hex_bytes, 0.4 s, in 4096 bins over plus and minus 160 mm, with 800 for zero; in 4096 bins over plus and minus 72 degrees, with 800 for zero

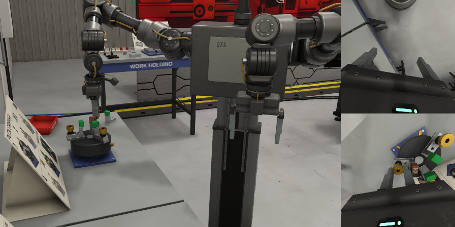R -295 491 1419, 0 100 0, 5 0 -100, 26. L 233 395 951, 0 100 0, 97 0 -25, 110. Base. Camera 651, 0 33 94, 100 -1 0

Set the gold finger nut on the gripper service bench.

7FA7FD785800800800FFF800800800800800800000800800800
